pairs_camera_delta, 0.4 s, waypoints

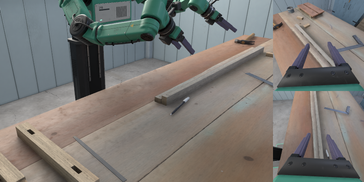R 182 -160 949, 57 37 73, 62 40 -68, 57. L 475 -314 1271, 82 47 31, 16 34 -93, 65. Camera 439, 1 -91 -42

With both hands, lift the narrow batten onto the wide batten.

R: position x=+39 y=+2 z=+19 rotation rx=-4.5 ry=-6.7 rz=-4.3 | L: position x=+31 y=+15 z=-9 rotation rx=+1.2 ry=-20.2 rz=-4.7 grip=-4
